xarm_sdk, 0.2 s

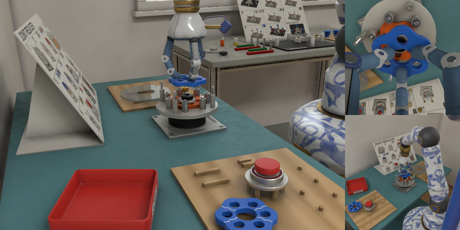R 442 -141 132, 1 0 -100, 86 51 1, 29, tips 0 -21 145, 19 11 145, -21 10 145. Base. Camera 758 666 361, -30 -88 -36, -94 33 -3
arm.set_servo_cartesian([442.2, -140.7, 132.3, 179.7, 0.2, 120.4])
arm.set_gripper_position(172)
arm.move_thumb(0.0, -21.2, 144.7)
arm.move_index(19.5, 11.2, 145.5)
arm.move_middle(-21.0, 10.3, 145.4)
base.move(0.0, 0.0, 0.0)

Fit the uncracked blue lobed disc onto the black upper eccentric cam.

arm.set_servo_cartesian([441.2, -144.2, 113.1, 179.9, 0.6, 120.3])
arm.set_gripper_position(81)
arm.move_thumb(0.0, 2.7, 131.7)
arm.move_index(-12.5, -6.9, 122.4)
arm.move_middle(11.1, -6.7, 122.4)
